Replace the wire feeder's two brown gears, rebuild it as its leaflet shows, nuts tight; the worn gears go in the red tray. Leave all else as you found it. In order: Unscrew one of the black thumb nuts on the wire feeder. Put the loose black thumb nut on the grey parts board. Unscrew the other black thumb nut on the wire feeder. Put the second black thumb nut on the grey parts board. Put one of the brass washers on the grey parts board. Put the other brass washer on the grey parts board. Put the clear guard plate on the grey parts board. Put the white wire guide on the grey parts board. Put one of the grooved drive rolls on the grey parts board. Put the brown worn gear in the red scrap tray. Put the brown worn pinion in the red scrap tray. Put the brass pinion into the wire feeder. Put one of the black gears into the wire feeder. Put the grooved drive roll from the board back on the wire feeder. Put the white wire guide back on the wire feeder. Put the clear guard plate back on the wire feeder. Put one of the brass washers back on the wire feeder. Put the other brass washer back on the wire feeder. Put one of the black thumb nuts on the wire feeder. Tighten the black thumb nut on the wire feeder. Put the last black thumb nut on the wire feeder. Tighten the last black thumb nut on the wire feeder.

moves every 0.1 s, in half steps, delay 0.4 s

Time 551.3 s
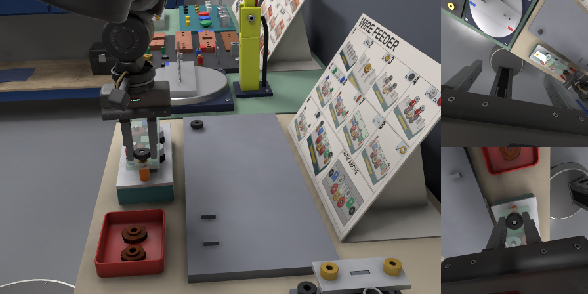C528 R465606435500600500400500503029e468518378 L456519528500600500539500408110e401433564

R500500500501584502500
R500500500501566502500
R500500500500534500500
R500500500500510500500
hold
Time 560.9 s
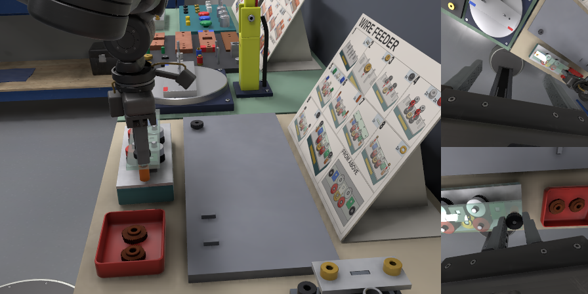C528 R465606436500600500512500401029e466523378 L456519528500600500539500408110e401433564

R500500500500584500500
R500500500500584500500
R500500500500584500500
R500500500500584500500
R500500500500584500500
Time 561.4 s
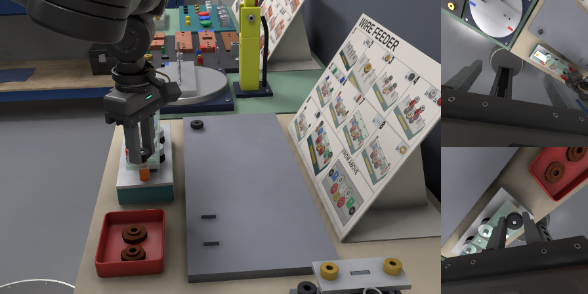C528 R465606436500600500441500419029e466523378 L456519528500600500539500408110e401433564

R500500500500584500500
R500500500500584500500
R500500500500584500500
R500500500500584500500
R500500500500584500500
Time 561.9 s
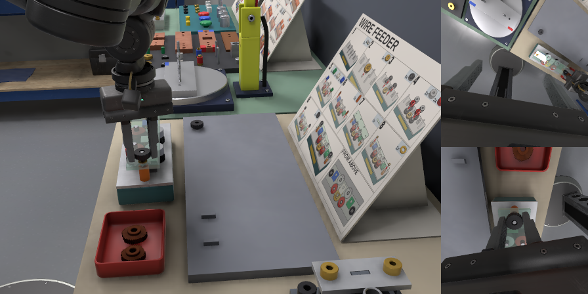C528 R465606435500600500402500481029e466524378 L456519528500600500539500408110e401433564

R500500500500584500500
R500500500500584500500
R500500500500566500500
R500500500500534500500
hold
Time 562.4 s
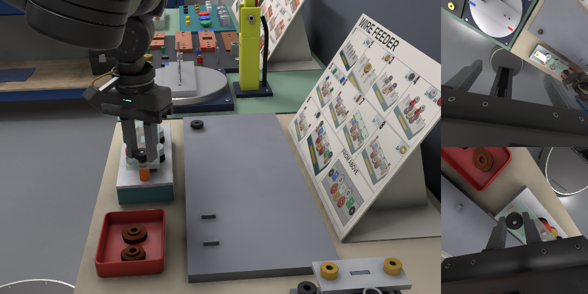C528 R465606435500600500415500553029e465525378 L456519528500600500539500408110e401433564

hold
R500500500500500500516
hold
hold
hold
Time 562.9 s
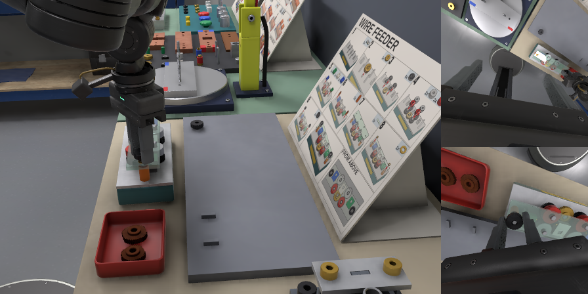C528 R465606435500600500441500581029e465525378 L456519528500600500539500408110e401433564

hold
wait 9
R500500500500486500500
R500500500500462500500
R498500501500442500500
R498498501500436500500
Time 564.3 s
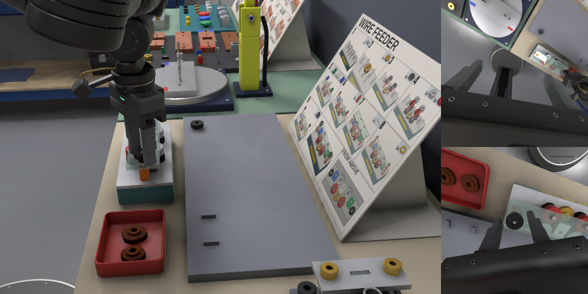C528 R465606435500600500441500581045e465525378 L456519528500600500539500408110e401433564

R500498500500434500500
R500500500500436500500
R500500500500436500500
R500500500500434500500
R500500500500434500500
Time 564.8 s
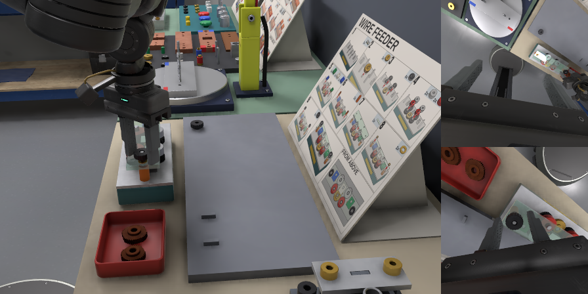C528 R465606435500600500414500551045e465525377 L456519528500600500539500408110e401433564

R500500500500434500500
R501500502500436500500
R501500502500436500500
R498500501500434500500
R498498501500434500500
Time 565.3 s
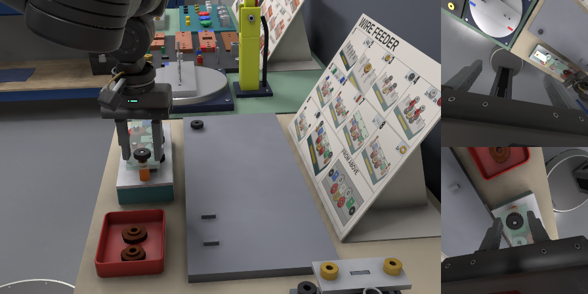C528 R465606435500600500400500495045e465525377 L456519528500600500539500408110e401433564

R498498501502434499500
R500500500502436499500
R499500498500436500500
R499500498500436500500
R500500500500434500500
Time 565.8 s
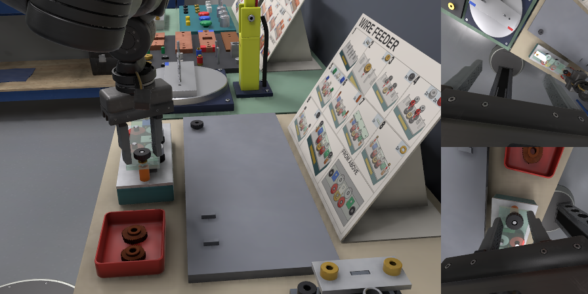C528 R465606436499600500420500440045e465525378 L456519528500600500539500408110e401433564

R500500500499434498500
R501500502499436498500
R498500501500434500500
R500500500500434500500
R500498500500436500500
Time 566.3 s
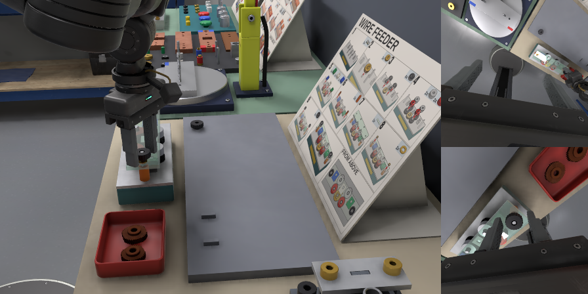C528 R465606435499600500465500406045e465525377 L456519528500600500539500408110e401433564

R500498500500436500500
R498500501500434500500
R498500501500434500500
R500500500500448500500
R500500500500474500500
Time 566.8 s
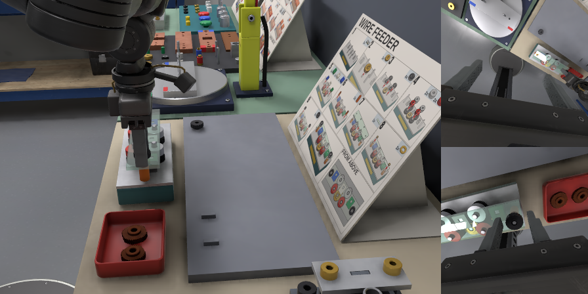C528 R465606436500600500522500403045e466525378 L456519528500600500539500408110e401433564

hold
hold
hold
hold
hold
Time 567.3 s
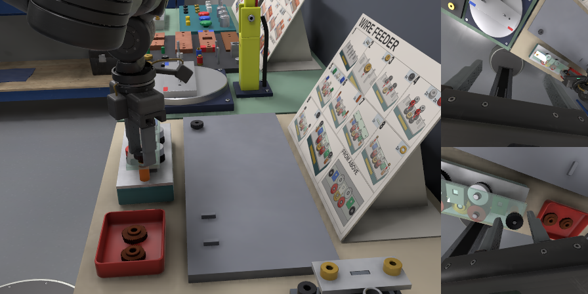C528 R465606436500600500560500420045e466525378 L456519528500600500539500408110e401433564

hold
R500500500500500500497
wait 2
R500498500500500500497
hold
R500500500500500500497
hold
R500500500500500500497
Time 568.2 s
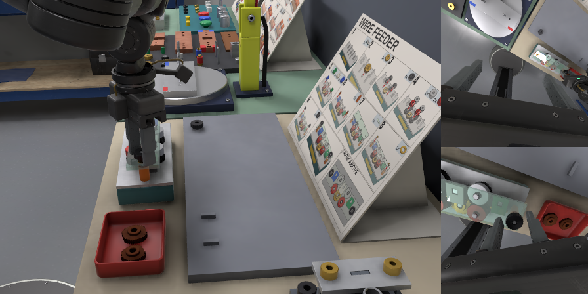C528 R465606435500600500559500420038e466525378 L456519528500600500539500408110e401433564

hold
R500498500500500500497
hold
R500500500500500500497
hold
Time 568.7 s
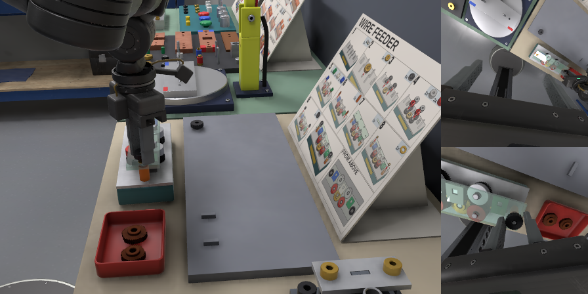C528 R465606435500600500559500420032e466525378 L456519528500600500539500408110e401433564

R500500500500500500497
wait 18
R500500500500518500500
R500500500500550500500
R500500500500574500500
R500500500500582500500
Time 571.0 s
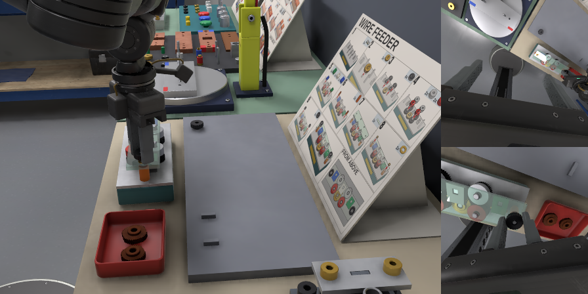C528 R465606436500600500559500420029e466525378 L456519528500600500539500408110e401433564

R500500500500584500500
R500500500500586500500
R500500500500584500500
R500500500500584500500
R500500500500584500500
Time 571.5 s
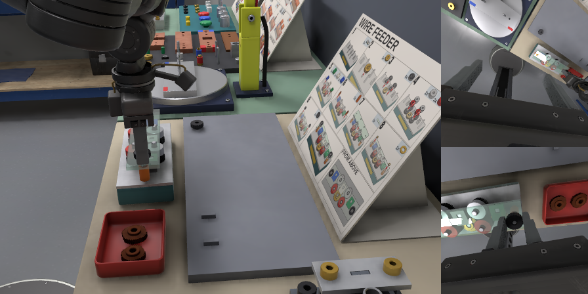C528 R465606436499600500504500400029e465525378 L456519528500600500539500408110e401433564

R500500500500584500500
R500500500500584500500
R500500500500584500500
R500500500500586500500
R500500500500584500500
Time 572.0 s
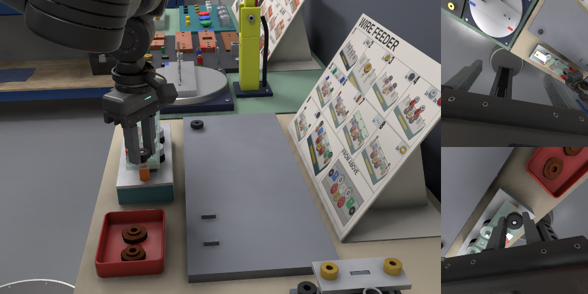C528 R465606436500600500435500424029e465525377 L456519528500600500539500408110e401433564

R500500500500584500500
R500500500500584500500
R500500500500584500500
R500500500500584500500
R500500500500584500500
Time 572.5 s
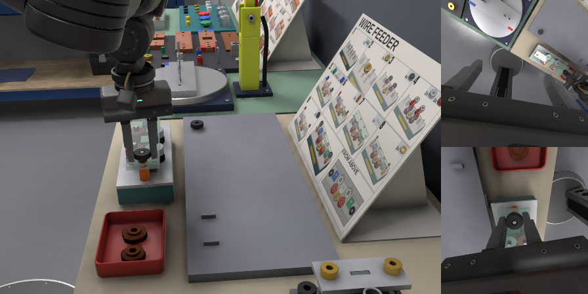C528 R465606435500600501401500488029e465525377 L456519528500600500539500408110e401433564

R500500500500584500500
R500500500500584500500
R500500500500566500500
R500500500500534500500
R500500500500510500500
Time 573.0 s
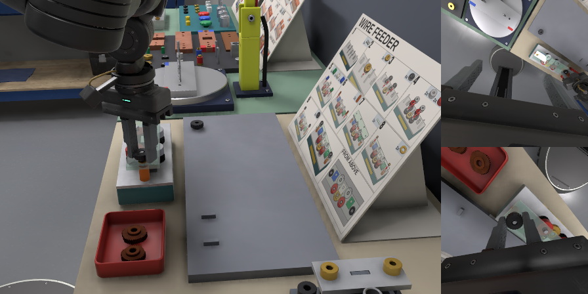C528 R465606435500600500419500559029e465525377 L456519528500600500539500408110e401433564

hold
hold
R500500500500500500516
hold
hold
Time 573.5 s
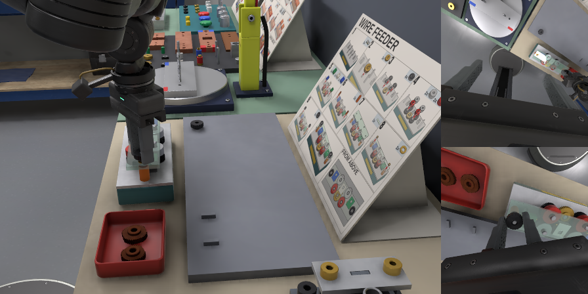C528 R465606435500600500441500581029e465525378 L456519528500600500539500408110e401433564

hold
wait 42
R500500500500516500500e505488502
R500500500500532500500e508478504
R500498500500540500500e508474506
R498498501500540500500e508474506
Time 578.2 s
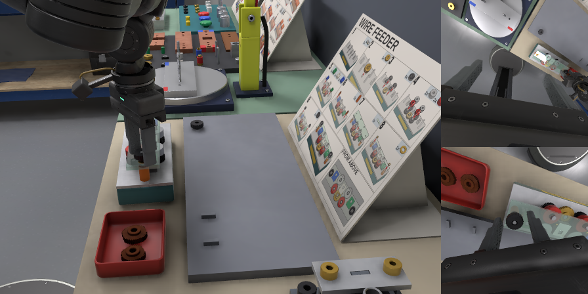C528 R465606435500600500441500581045e465525378 L456519528500600500539500408110e401433564

R498500501500542500500e511474507
R500500500500538500500e509474507
R500500500500524500500
hold
hold
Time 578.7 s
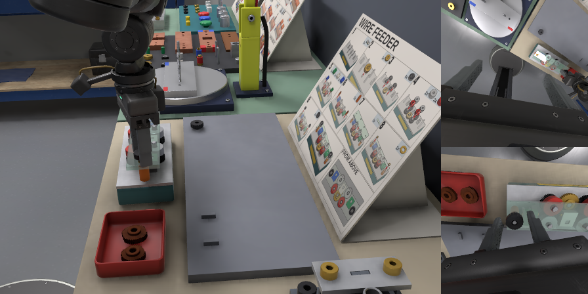C528 R465606435501600500470500595045e468519379 L456519528500600500539500408110e402433564

R500498500500500500500
hold
hold
R500500500500500500497
hold
hold
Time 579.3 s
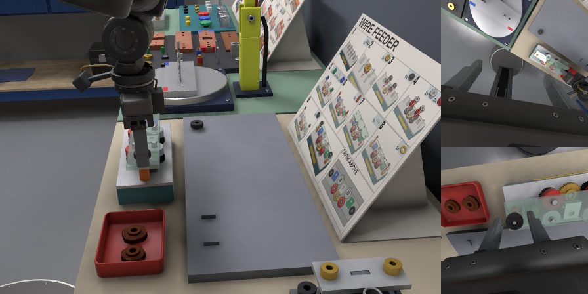C528 R465606435501600500480500598045e468517379 L456519528500600500539500408110e402433564

R498500501500500500497
hold
R500500500500500500497
hold
R500500500500500500497
hold
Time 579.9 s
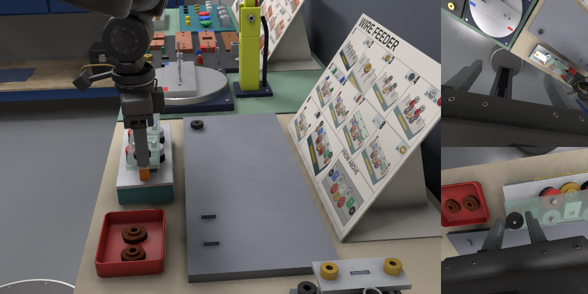C528 R465606435501600500481500598039e468517379 L456519528500600500539500408110e402433564

R498500501500500500497
hold
R500498500500500500497
hold
R500498500500500500497
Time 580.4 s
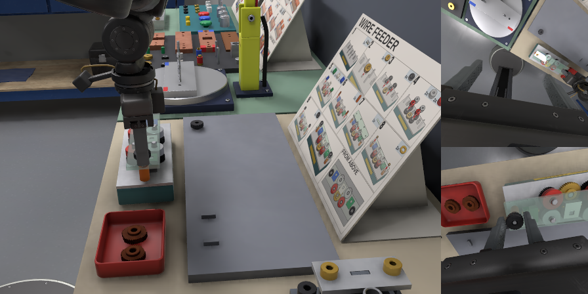C528 R465606435501600500481500598030e468517379 L456519528500600500539500408110e402433564

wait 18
R500498500500504500500
R500498500500512500500
hold
hold
R500500500500502500497
hold
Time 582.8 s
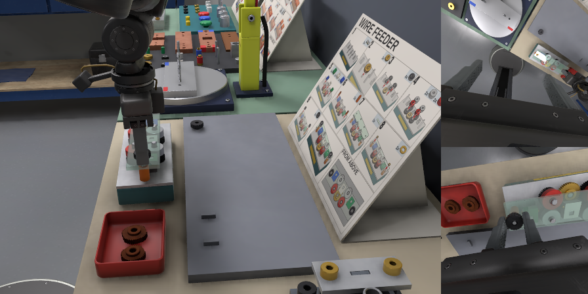C528 R465606435500600500483500598029e468517379 L456519528500600500539500408110e402433564

R500500500500500500500
hold
hold
hold
hold
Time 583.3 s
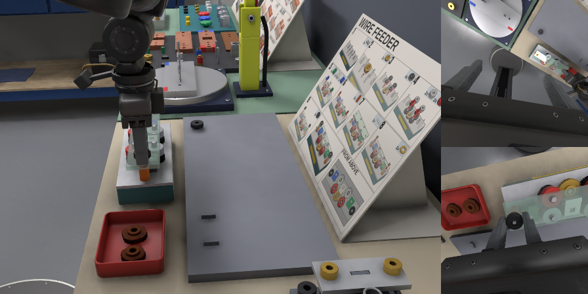C528 R465606435500600500486500599029e468517379 L456519528500600500539500408110e402433564

hold
hold
hold
hold
hold
R500500500500502500500
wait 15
R500500500500500500516
hold
hold
hold
hold
hold
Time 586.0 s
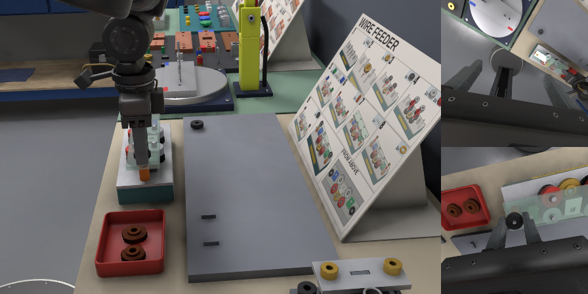C528 R465606435500600500487500599034e468517379 L456519528500600500539500408110e402433564

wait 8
R500500500500490500500
R500500500500470500500
R498500501500452500500
R498498501500444500500
R500498500500444500500
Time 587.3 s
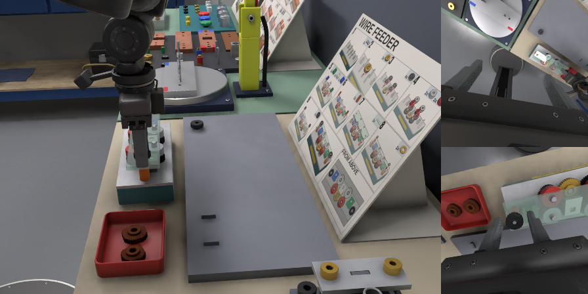C528 R465606435500600500485500599045e468517379 L456519528500600500539500408110e402433564

R500500500500446500500
R500500500500446500500
R500500500500444500500
R500500500500444500500
R500500500500446500500
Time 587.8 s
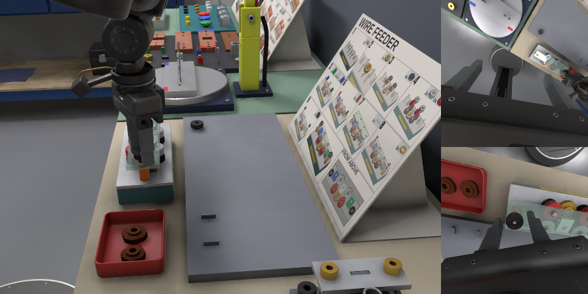C528 R465606435500600500443500582045e468518379 L456519528500600500539500408110e402433564

R498500501500446500500
R498500501500446500500
R498500501500444500500
R501500502500444500500
R501500502500446500500
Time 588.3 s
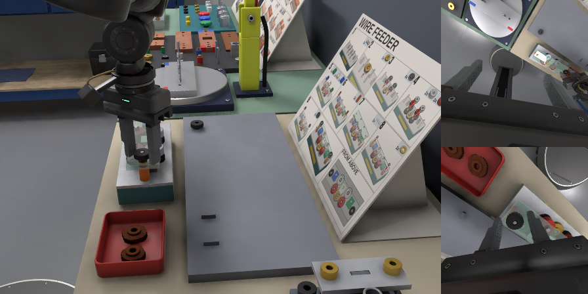C528 R465606435500600500411500545045e468518379 L456519528500600500539500408110e402433564

R500498500500454500500
hold
hold
R500500500500500500500
hold
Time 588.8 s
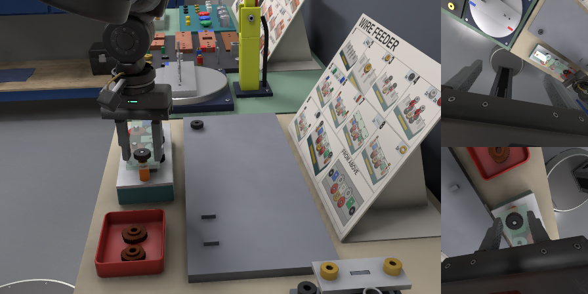C528 R465606436500600500400500500045e468519379 L456519528500600500539500408110e402433564

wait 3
R500500500500500500497
hold
hold
R500500500500500500497
hold
R500500500500500500497
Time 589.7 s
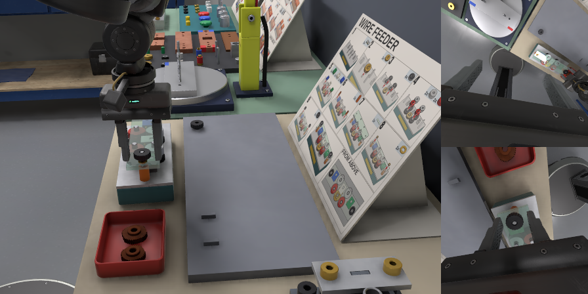C528 R465606435500600500400500496042e467519379 L456519528500600500539500408110e402433564

hold
R498498501500500500497
hold
R501500502501500497497
hold
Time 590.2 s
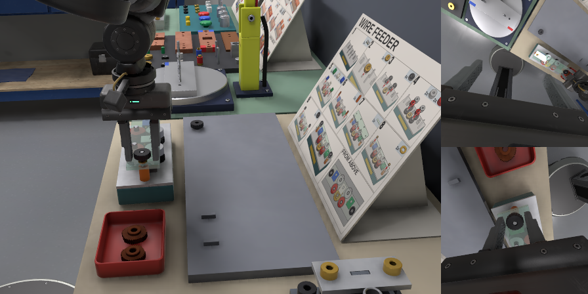C528 R465606435500600500400500496036e467519378 L456519528500600500539500408110e402433564

R500500500500500500497
hold
R500500500500500500497
R500500500500500500500
hold
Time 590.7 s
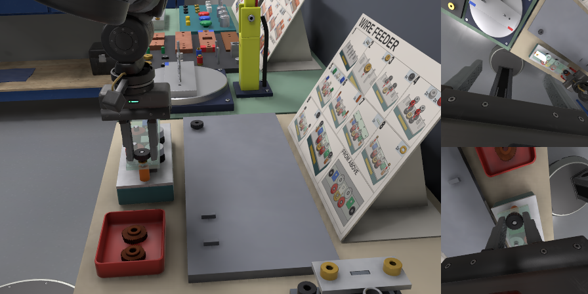C528 R465606436501600501400501496029e467519378 L456519528500600500539500408110e402433564

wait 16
R500500500500516500500
R500500500500546500500
R500500500500572500500
R500500500500582500500
R500500500500584500500
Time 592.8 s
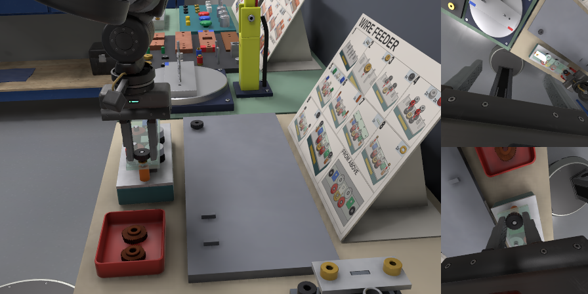C528 R465606436500600501400500497029e467519378 L456519528500600500539500408110e402433564

R500500500500584500500
R500500500500584500500
R500500500500584500500
R500500500500584500500
R500500500500570500500
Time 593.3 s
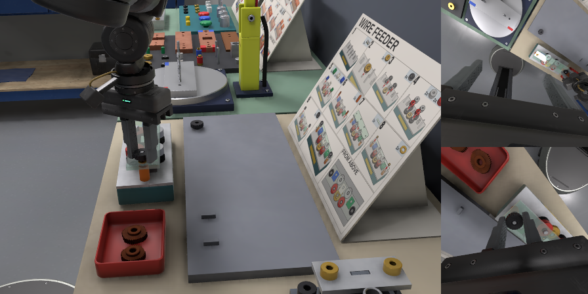C528 R465606435501600500418500558029e467520379 L456519528500600500539500408110e402433564

R500500500500538500500
hold
hold
R500500500500498500516e492518494
hold
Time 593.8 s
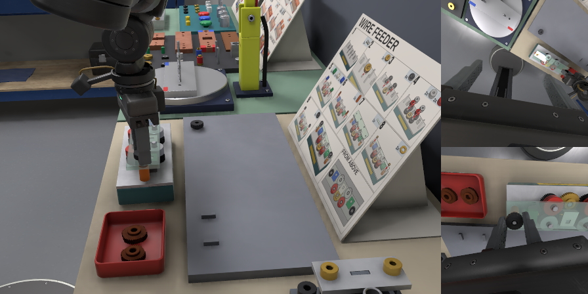C528 R465606435501600500472500596029e467520379 L456519528500600500539500408110e402433564

hold
R500500500500500500500
hold
hold
hold
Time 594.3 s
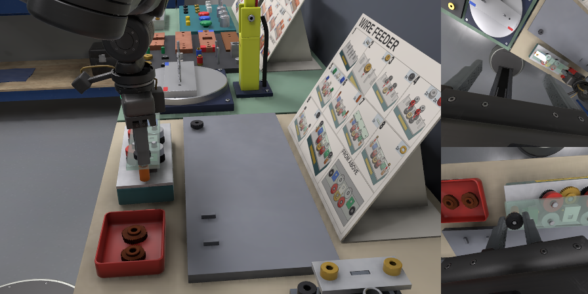C528 R465606435501600500473500596040e466523378 L456519528500600500539500408110e402432564

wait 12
R498500501500500500497
hold
hold
R500498500500500500497
hold
R500500500500500500497
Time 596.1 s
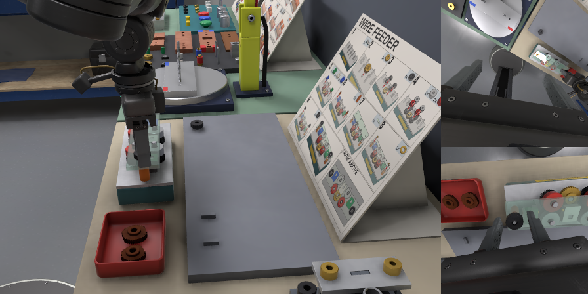C528 R465606435501600500474500596042e466523378 L456519528500600500539500408110e402432564

R500500500
R500500500500500500497
hold
R500500500500500500497
hold
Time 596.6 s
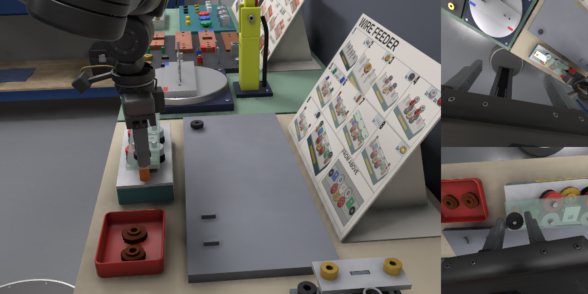C528 R465606435500600500474500596036e466523378 L456519528500600500539500408110e402432564

R500500500500500500497
hold
R500500500500500500497
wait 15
R500500500500500500516
hold
hold
hold
hold
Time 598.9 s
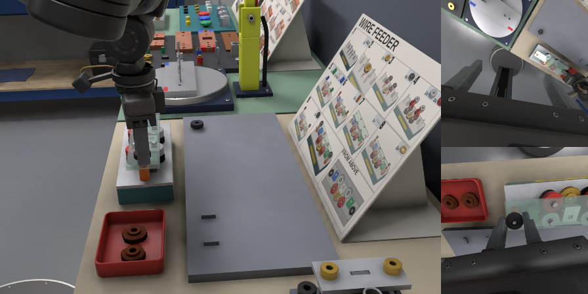C528 R465606435500600500473500596029e466523378 L456519528500600500539500408110e402432564

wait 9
R500500500500490500500
R500500500500466500500
R500500500500446500500
R498498501500436500500
R498498501500434500500
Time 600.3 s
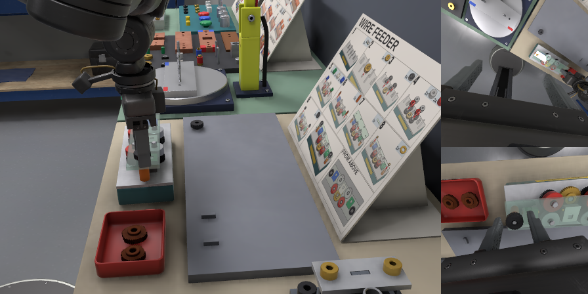C528 R465606435500600500473500596045e466523378 L456519528500600500539500408110e402432564

R500500500500434500500
R500500500500436500500
R500500500500436500500
R498500501500436500500
R498500501500434500500
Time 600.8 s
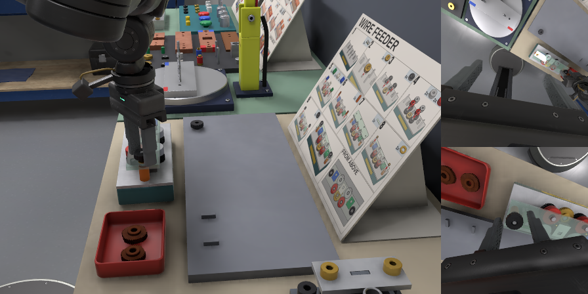C528 R465606435500600500430500572045e466523378 L456519528500600500539500408110e402432564

R500500500499434498500
R500500500497434499500
R500500500498434501500
R501500502500436500500
R500500500500436500500
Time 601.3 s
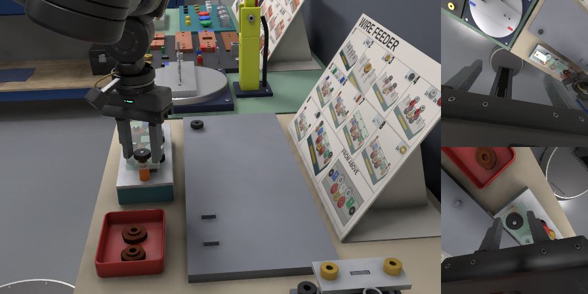C528 R465606436500600500402500522045e466523378 L456519528500600500539500408110e402432564

R498498501500436500500
R500498500500434500500
R500500500500434500500
R500500500500436500500
R500500500500436500500
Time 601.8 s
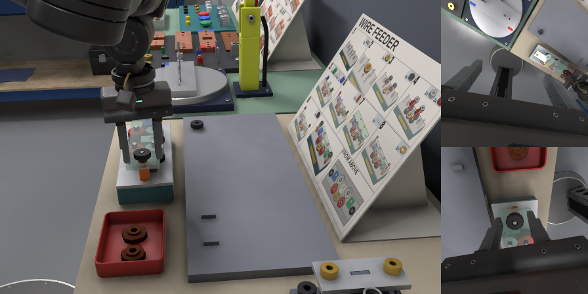C528 R465606435501600500406500465045e466524378 L456519528500600500539500408110e402432564

R500500500500434500500
R500500500500436500500
R498500501500434500500
R498500501500434500500
R501500502500436500500
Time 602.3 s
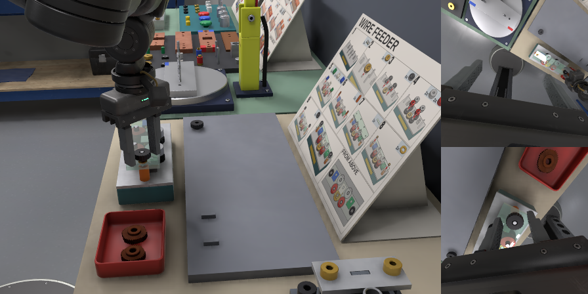C528 R465606436500600500441500419045e465524378 L456519528500600500539500408110e402432564

R501498502500434500500
R500498500500434500500
R500500500499444498500
R499500498499468498500
hold
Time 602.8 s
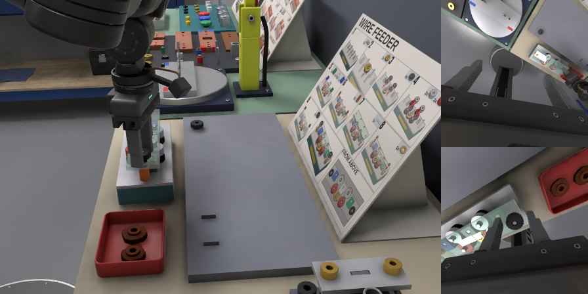C528 R465606436500600500495500400045e465524378 L456519528500600500539500408110e402432564

hold
hold
hold
hold
hold
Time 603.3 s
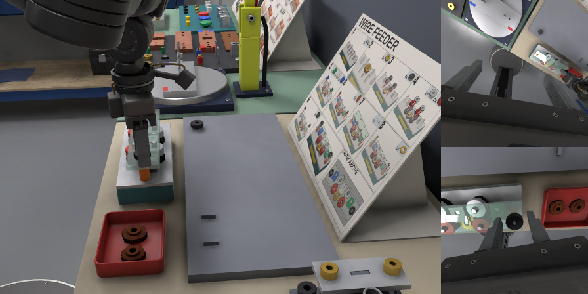C528 R465606436501600500527500404045e465525378 L456519528500600500539500408110e402432564

R500500500500500500497
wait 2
R500500500500500500497
hold
R498500501500500500497
hold
R500500500500500500497
hold
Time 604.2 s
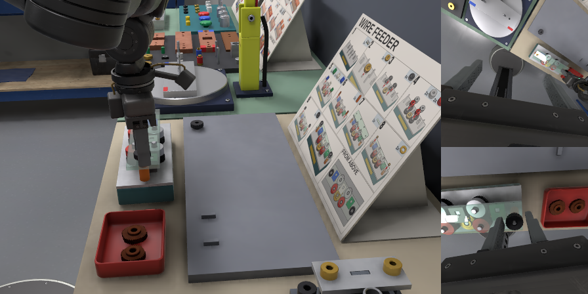C528 R465606436501600500527500404039e465525378 L456519528500600500539500408110e402432564

R500500500500500500497
hold
R498500501500500500497
hold
R500498500500500500497
